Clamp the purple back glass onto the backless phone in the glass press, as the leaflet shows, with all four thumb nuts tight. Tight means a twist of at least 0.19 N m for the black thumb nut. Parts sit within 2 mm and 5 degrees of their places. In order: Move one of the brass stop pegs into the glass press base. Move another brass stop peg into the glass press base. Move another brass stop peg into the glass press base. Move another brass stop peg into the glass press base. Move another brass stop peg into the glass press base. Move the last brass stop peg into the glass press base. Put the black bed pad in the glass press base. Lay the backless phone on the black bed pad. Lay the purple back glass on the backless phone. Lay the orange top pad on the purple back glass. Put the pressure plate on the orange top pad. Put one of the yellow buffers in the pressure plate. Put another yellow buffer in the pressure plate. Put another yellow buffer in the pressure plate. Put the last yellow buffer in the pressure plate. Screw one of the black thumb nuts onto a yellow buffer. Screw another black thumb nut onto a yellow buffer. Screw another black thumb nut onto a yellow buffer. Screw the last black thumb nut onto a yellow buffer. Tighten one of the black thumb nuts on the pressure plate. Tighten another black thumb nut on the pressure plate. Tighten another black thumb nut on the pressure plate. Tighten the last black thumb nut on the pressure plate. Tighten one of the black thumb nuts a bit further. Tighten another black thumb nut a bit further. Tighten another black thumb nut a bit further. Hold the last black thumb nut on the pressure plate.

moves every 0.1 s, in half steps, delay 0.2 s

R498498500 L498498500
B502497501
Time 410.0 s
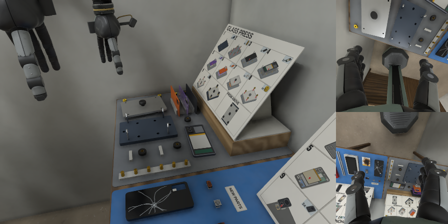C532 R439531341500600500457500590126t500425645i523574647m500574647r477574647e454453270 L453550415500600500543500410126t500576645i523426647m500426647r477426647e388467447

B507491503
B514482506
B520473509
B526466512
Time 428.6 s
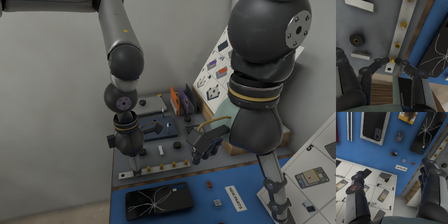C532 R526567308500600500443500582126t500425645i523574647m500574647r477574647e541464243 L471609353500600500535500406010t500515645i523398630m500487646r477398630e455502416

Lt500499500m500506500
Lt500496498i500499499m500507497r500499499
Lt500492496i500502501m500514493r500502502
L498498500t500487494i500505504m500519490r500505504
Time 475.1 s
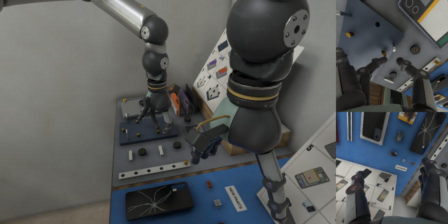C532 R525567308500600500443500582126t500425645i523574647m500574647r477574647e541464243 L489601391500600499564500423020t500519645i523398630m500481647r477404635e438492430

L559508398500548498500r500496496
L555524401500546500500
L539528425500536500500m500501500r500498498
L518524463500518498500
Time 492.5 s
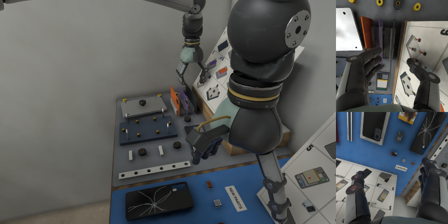C532 R526567308500600500443500582126t500425645i523574647m500574647r477574647e541464243 L522585449500600500598500518055t500543645i523471647m500471647r477471647e457489414

L494512499t500488500i500506500m500506500r500506500e508526492
L494508499t500488500i500505500m500506500r500505500
L494506499t500487500
Lt500487500
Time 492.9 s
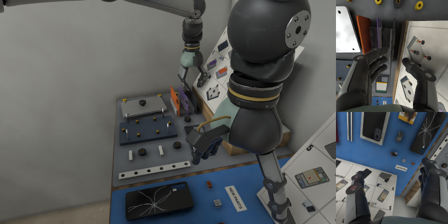C532 R526567308500600500443500582126t500425645i523574647m500574647r477574647e541464243 L521589449500600500598500518032t500532645i523483647m500482647r477483647e458492414

Lt500497499i500502499m500503499r500503499
Lt500498499i500501499m500501499r500501499
Lt500497500
Lt500497500i500501500m500501500r500501500
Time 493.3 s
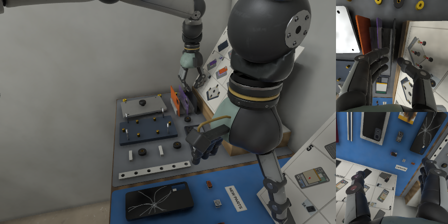C532 R526567308500600500443500582126t500425645i523574647m500574647r477574647e541464243 L521589450500600500598500518018t500522645i523486646m500486647r477486646e458494414

Lt500492498i500503499m500503499r500503499
Lt500499500i500499500m500499500r500499500
L494510499t500498500
L494524501i500498501r500498501
L496528501498500500500
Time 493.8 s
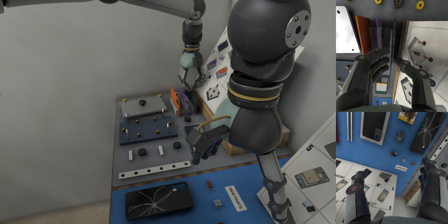C532 R526567308500600500443500582126t500425645i523574647m500574647r477574647e541464243 L521589450500600500598500518012t500517644i523487646m500487646r477487646e458494414

L496522499
L497514497
L494508499i500501500r500501500
L494502499t500496500i500505500m500504500r500505500
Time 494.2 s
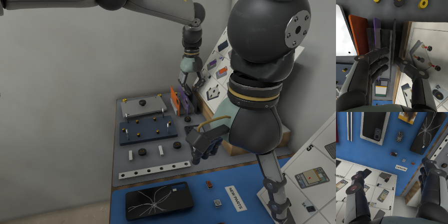C532 R526567308500600500443500582126t500425645i523574647m500574647r477574647e541464243 L522594450500600499598500518014t500517645i523485647m500485646r477485647e460498412

Lt500495500
Li500505500m500504500r500505500
Lt500495500i500505500m500504500r500506500
Lt500495500i500505500m500504500r500505500
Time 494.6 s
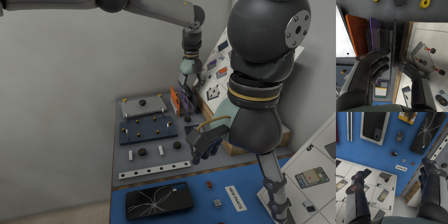C532 R525567308500600500443500582126t500425645i523574647m500574647r477574647e541464243 L521596450500600499598500518009t500515645i523488647m500487646r477488647e460499411

Li500505500m500504500r500506500
Lt500501500i500504500m500505500r500501500
Li500501499m500505500
Lt500494497i500503498m500501499r500504498
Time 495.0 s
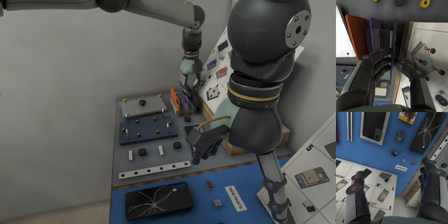C532 R526567308500600500443500582126t500425645i523574647m500574647r477574647e541464243 L521596450500600499598500518001t500511645i523492647m500491646r477493647e460499411

Lt500486494i500506497m500503498r500507497
L495496497t500481492i500508497m500505497r500509496
L497492497t500483492i500508497m500506497r500509496
L497488497
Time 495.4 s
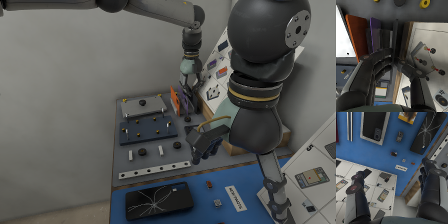C532 R526567308500600500443500582126t500425645i523574647m500574647r477574647e541464243 L521596450500600499598500518000t500511645i523494647m500493646r477494647e460499411

L495482497t500485493i500509496r500510496
L495468497
L495452497
L494432499
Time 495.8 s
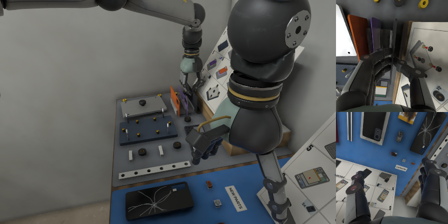C532 R526567308500600500443500582126t500425645i523574647m500574647r477574647e541464243 L521594450500600499598500518000t500509645i523493647m500493646r477494647e459498412

L491420496500498500500
L475428482499490504500
L459446464498480508500
L449470454493466515500
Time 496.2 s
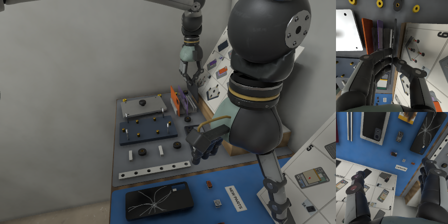C532 R526567308500600500443500582126t500425645i523574647m500574647r477574647e541464243 L521581450500600500598500519000t500509645i523493647m500493646r477494647e456488415

L449488452487452520500e506490493
L453500453487444524500e518492482
L453504455486440526500e518492482
L451508454483440521500e498496502
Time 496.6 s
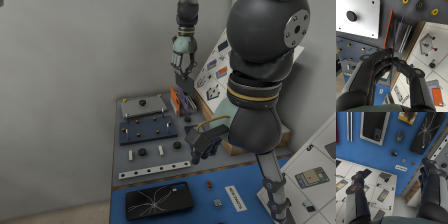C532 R525567308500600500443500582126t500425645i523574647m500574647r477574647e541464243 L512573441492599494590510542000t500509645i523493647m500493646r477494647e451481420

L445514453478442516500e467504530
L439518452475442513500e444520549
L439516452473440510500e429522554
L439516452473440510500e417526553
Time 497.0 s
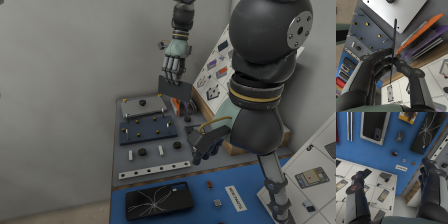C532 R526567308500600500443500582126t500425645i523574647m500574647r477574647e541464243 L502575431483595476561530574000t500509645i523493647m500493646r477494647e448479422

L437516451473442512500
L439524450475444511500
L440532446476446507500
L440540448477452501500
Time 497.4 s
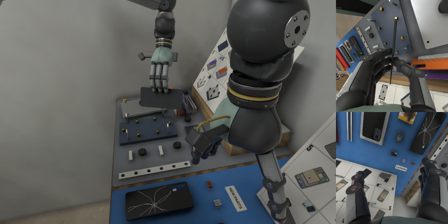C532 R525567308500600500443500582126t500425645i523574647m500574647r477574647e541464243 L489579420491587452521549585000t500509645i523493647m500493646r477494647e428484435

L441548450480458498500
L458540466486472499500
L481530485494488499500
L499516496
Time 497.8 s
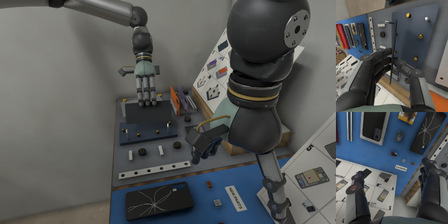C532 R525567308500600500443500582126t500425645i523574647m500574647r477574647e541464243 L478586410506579439492561579000t500509645i523493647m500493646r477494647e402497442

L500506498
hold
hold
hold
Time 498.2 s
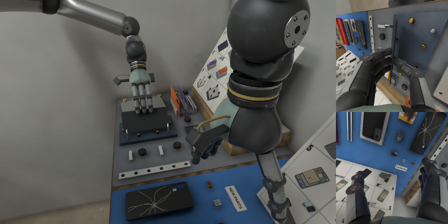C532 R526567308500600500443500582126t500425645i523574647m500574647r477574647e541464243 L475592407512577437486564575000t500509645i523493647m500493646r477494647e398501442

hold
L500498498
L502498498t500486493r500511495
hold
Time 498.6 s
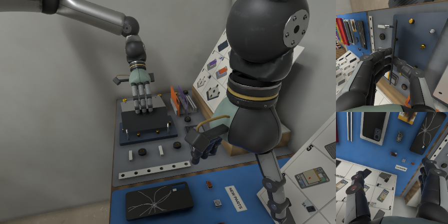C532 R525567308500600500443500582126t500425645i523574647m500574647r477574647e541464243 L474591407512577437486564575000t500509645i523493647m500493646r477494647e398500442

hold
L500504502
L501512504500500498500t500489495i500507497m500504498r500508496
L500516502t500492496i500505498m500503499r500507497
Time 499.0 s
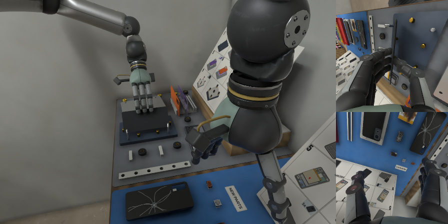C532 R525567308500600500443500582126t500425645i523574647m500574647r477574647e541464243 L475591407512577437486564575000t500509645i523493647m500493646r477494647e399501442

L500516498t500493497i500504498m500502499r500506497
L500512498t500495498
L500510500t500495498m500501499r500505497
L499508506t500496499i500504499r500504498
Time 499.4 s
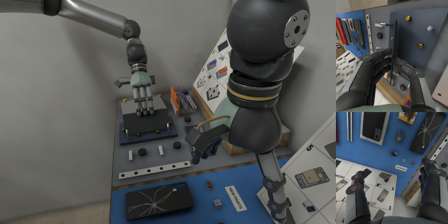C532 R525567308500600500443500582126t500425645i523574647m500574647r477574647e541464243 L475595408512576437486564575000t500509645i523493647m500493646r477494647e400502442

L496508509m500501500
L496510509t500496499m500501500
L496510509i500503499r500503499
L496510509
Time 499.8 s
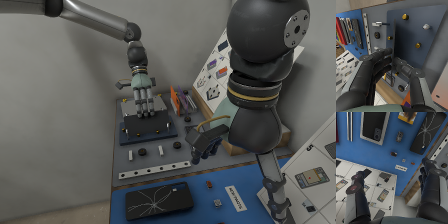C532 R525567308500600500443500582126t500425645i523574647m500574647r477574647e541464243 L475597409513576437486564575000t500510645i523492647m500492646r477494646e401503441

L496512507t500496498m500500499
L497512505
L497510505m500499500
L500506502m500501500
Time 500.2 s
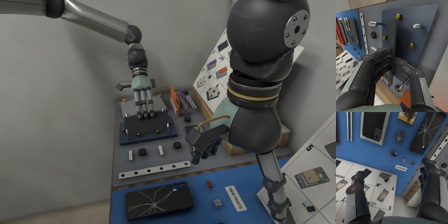C532 R525567308500600500443500582126t500425645i523574647m500574647r477574647e541464243 L475599412513576437486564575001t500511646i523493647m500493646r477494647e401504441

hold
Lm500501500
Li500502499r500502499
hold
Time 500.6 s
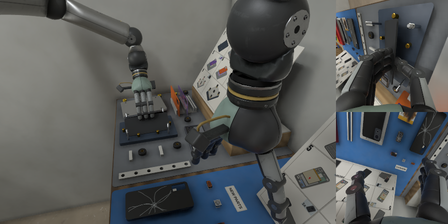C532 R525567308500600500443500582126t500425645i523574647m500574647r477574647e541464243 L475601413512576437486565575002t500512646i523493647m500492646r477494647e402505441

L498504500500502500500
L496510499500504500500
L496512499
L496510499
L497506497
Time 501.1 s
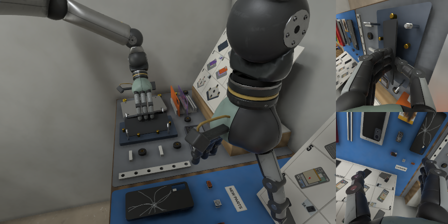C532 R525567308500600500443500582126t500425645i523574647m500574647r477574647e541464243 L474602413512576436488565575002t500512646i523492647m500492646r477494646e403505441

hold
L498500498
hold
hold
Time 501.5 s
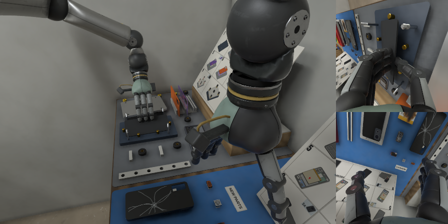C532 R525567308500600500443500582126t500425645i523574647m500574647r477574647e541464243 L474604413511576436488565575002t500513646i523492647m500492646r477494646e404506441

L498498498502502500500
L500498498502504500500
L500498498
hold
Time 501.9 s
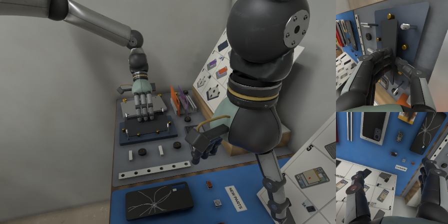C532 R525567308500600500443500582126t500425645i523574647m500574647r477574647e541464243 L474604413511576436488565575002t500513646i523492647m500492646r477494646e404506441

Lt500493497r500501500
hold
Lt500495498
Lt500498499i500501500
Lt500501500i500499500m500499500r500499500
hold
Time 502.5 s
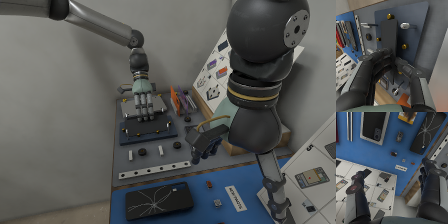C532 R525567308500600500443500582126t500425645i523574647m500574647r477574647e541464243 L474604413510577436489564576002t500513646i523492647m500492646r477494646e405505441

Lt500501500i500499500m500498500
L498498498500502500500i500498500m500498500r500498500
Lt500503499i500496500m500497500r500496500
hold
